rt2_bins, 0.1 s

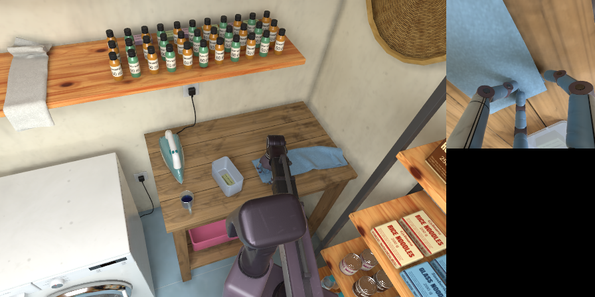R 601 297 25, 3 2 -100, -96 26 -2, 37, tips 0 -13 147, 45 26 147, -12 7 147. Camera -288 156 1250, 59 25 -77, 44 -90 4

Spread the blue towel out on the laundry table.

0 128 128 128 128 128 128 189 128 128 128 128 128 128 128 128 128
